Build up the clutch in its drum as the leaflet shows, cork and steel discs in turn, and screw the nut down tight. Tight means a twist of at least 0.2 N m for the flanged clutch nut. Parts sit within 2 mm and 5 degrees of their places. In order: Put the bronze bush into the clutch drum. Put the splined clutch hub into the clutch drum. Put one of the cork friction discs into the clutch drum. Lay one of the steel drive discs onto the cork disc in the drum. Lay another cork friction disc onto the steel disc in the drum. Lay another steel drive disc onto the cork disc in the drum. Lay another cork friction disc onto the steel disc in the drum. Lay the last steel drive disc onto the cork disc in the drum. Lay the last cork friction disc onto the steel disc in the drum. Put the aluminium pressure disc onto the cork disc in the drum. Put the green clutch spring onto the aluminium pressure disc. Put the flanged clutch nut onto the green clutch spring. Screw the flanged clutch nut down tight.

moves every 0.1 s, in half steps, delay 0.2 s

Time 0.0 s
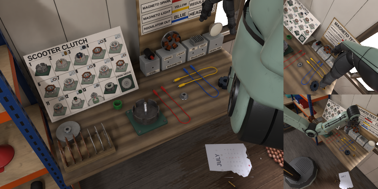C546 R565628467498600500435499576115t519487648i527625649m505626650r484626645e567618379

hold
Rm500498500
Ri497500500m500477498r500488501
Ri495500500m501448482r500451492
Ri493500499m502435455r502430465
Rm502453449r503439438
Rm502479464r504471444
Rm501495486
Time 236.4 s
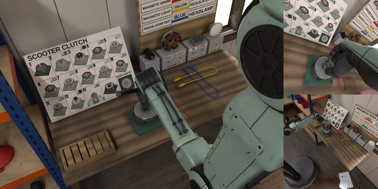C546 R493687424499600501491499600037t519528649i531584650m508584650r487548580e536636316

R501498502500446500500
R501500502501446502500
R501500502501444502500
R502500499498442501500
R502500499498440501500
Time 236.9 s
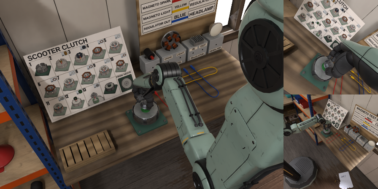C546 R493687424499600501442499582037t519528648i531584650m508584650r487548580e537636319

R500500500500448500500
R501500502500472500500
R500500500
hold
hold
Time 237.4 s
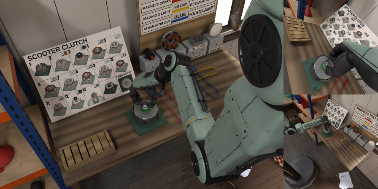C546 R494687424498600500412498547037t519528648i531584650m508584650r487548580e537634329

hold
R500500500498510501500
R499502498498520501500
R499502498500522500500
R501502498500522500500
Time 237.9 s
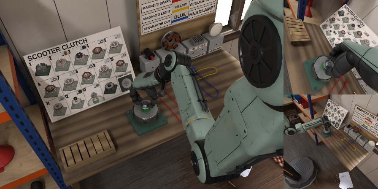C546 R493687424498600499413499550037t519528648i531584650m508584650r487548580e537634329

hold
R499500498500504500500
hold
Rt500501500i500499500m500499500
R500500500t500504500i500495500m500495500
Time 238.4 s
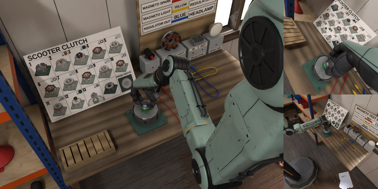C546 R493687423498600499421499562037t519528648i531584650m508584650r487548580e537635325

hold
Rt500504500i500495500m500495500
Rt500504500i500495500m500501500
Rt500504500i500495500m500501500
Rt500504500i500495500
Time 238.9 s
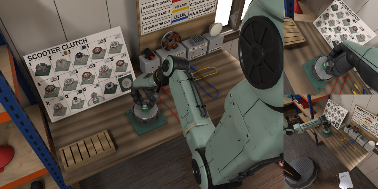C546 R493687423498600499421499562028t520532649i531578650m508580650r487548580e537635325

R500504500500508500500t500505500i500494500
R501506502500518500500t500500499i500494500
R502508499499534498500i500493500
R502508499499548498500t500502499i499498499
R504508499499556498500t501512498i498495498m500495499r500500498
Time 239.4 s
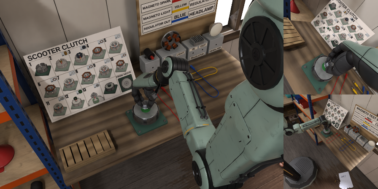C546 R493686424497600500428498569024t519534649i532572651m508581650r487548580e537635322

R504508499499556498500t502520495i497491496m500491497r500500496
R504506499499554498500t503525492i497486495m499488495
R506506500499554498500r500500496
R506506500501548498500i497487495r500500497
R508506500501528498500r500500497
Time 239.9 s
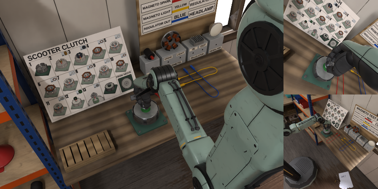C546 R492687423497600500466499594020t516538648i532572650m509582650r487548577e537636316

R508506500t508523493r500500497
R509506501497504497500
Rr500501497
hold
R508506500499506498500r500501497
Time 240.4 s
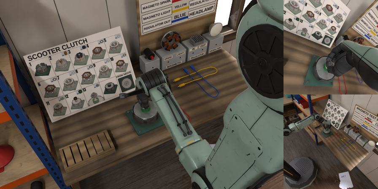C546 R492687424497600502487498599019t513538647i532570650m508582650r487548572e537636315

R510506499499512498500
R511506501497520497500r500501498
R509506501497534497500
R508506500497540497500
R510506499497526497500r499501499
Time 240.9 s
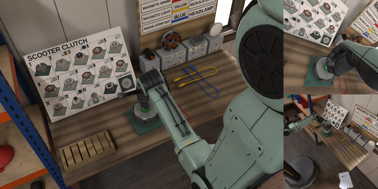C546 R492687424497600502494498600019t513538647i532571650m508582650r487550569e536636315

hold
hold
hold
R506506498497510497500
R504506499497520497500
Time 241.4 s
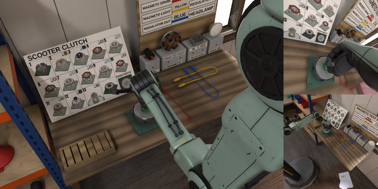C546 R493687424497600502511498599019t512538647i532571650m508581650r486551567e535636316

R504506499498540499500
R506506498498560499500
R506506498497568497500
R504506499497574497500
R503506497496582499500
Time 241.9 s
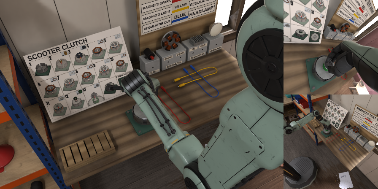C546 R493687424497600503538498592018t510539647i532570649m508581650r486551567e532635320

R507506496496586499500t510522493i497492497m500486495
R508506493496588499500
R508506491496590499500
R509506489494588500500
R508504485494566500500t517521494m498485496
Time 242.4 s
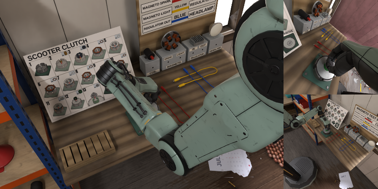C546 R493687425500600505594499534014t507541646i530564648m509584649r486551567e515626341

R509506483496532499500t513522494i499497499m498483496
R508506479496510501500
hold
Rt505519493i499498499
Rt502509497i500499500m499492498
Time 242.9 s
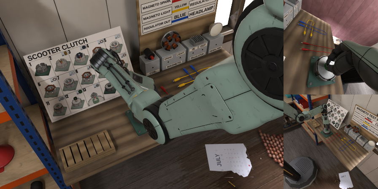C546 R493686426502600504600499498011t517543647i529560646m510584650r486551567e510621349

Rt499500500i500501500m500500499
Rt500499500m500501500
Ri500502500
Rt500499500i500503501m500502501
Rt500499500i500504501m500503501
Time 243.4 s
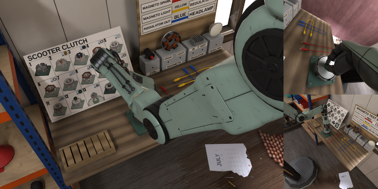C546 R493686426501600503600499498012t517541648i530559646m510585650r486551567e510621349

Rt500494500i500509502m500507501r500499501
Rt501489501i502521503m499511500r500498506
Rt502488501i500528503m498511499r501497508
Ri500531504m499503499r501498509
Ri498528502m499498500r501499506
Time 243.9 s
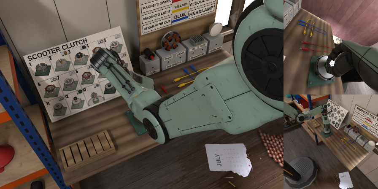C546 R493687425501600502600499497034t518531648i531572647m509595650r486549572e510621349

Rt501498500i499513501m500495500r500500504
Ri500496501m500495500
Ri501489501m500496500
R500498500500496500500m500497500r500500501
R501494498500488500500m500497500
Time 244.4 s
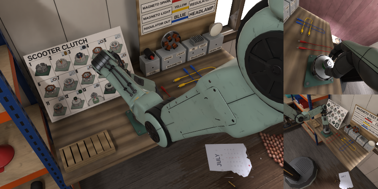C546 R494688424501600502600499497045t519527649i530590650m508591650r487548579e511621348

R501496498500466500500m500497500
R500498500500438500500m500497500
R501502502500422500500
R501500502502418499500
R500500500502416501500
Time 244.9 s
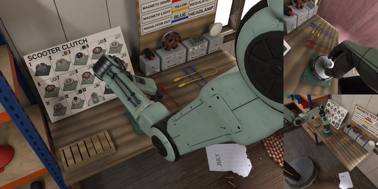C546 R494687424500600501595499531041t519527649i530586650m508587650r487548580e515626341

R502500499502418501500
R502500499502424499500
R500500500502430501500
R500500500501434502500
R500500500501438502500
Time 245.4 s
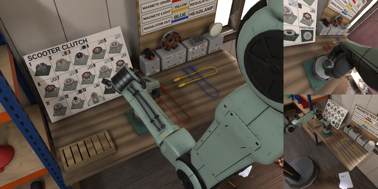C546 R494687424500600501547499588041t519527649i530586650m508586650r487548580e528634323

R500500500502440501500
R502500499502444501500
R502500499501446502500
R500500500501446502500
R501500502501446502500
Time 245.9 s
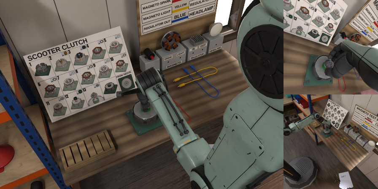C546 R494687424499600501491499600041t519527649i530586650m508586650r487548580e536636316

R501500502500446500500
R500500500498446501500
R500500500499446502500
R501500502501462502500
hold
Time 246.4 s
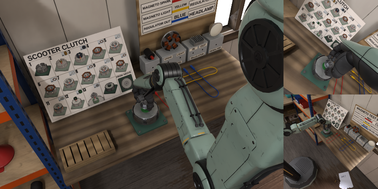C546 R493687423498600500442499581041t519527649i530586650m508586650r487548580e537636318

hold
hold
R500500500500486500500t500502500i500498500m500498500
R500500500499472498500t500503500
R501500502499468498500t500501500
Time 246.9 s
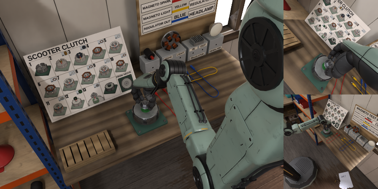C546 R493687423498600500429498571040t519527649i530586650m508586650r487548580e537635322

R501502502500470500500t500502500i500498500m500498500
R501500502500482500500t500501500i500499500m500499500
R501500498498494501500t500501500
Rt500499500
R500498500500500500500t500501500i500498500m500498500
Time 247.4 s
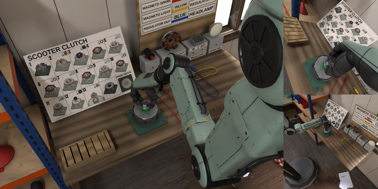C546 R494687424499600500416499555035t520529649i530583650m508583650r487548580e537634327

Rt500505500i500495500m500495500
Ri500495500m500495500
Rt500505500i500494500m500495500
Rt500504500i500494500m500500499
Rt500504500i500494500
Rt500499500i500494500
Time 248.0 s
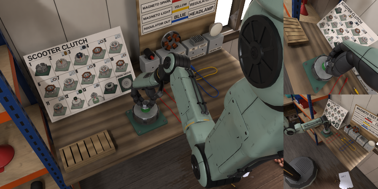C546 R494687424498600499416499554027t520533649i530578650m508580650r487548580e537634327

R500504500500508500500i500493499
R500506500500518500500t500506499i500496499m500498500
R501506498499536498500t501517496i499492497m500494498r500501497
R503506497499552498500t502526492i498489495m500490496r500500496
R504506499499558498500t503527491i497487495m499489496
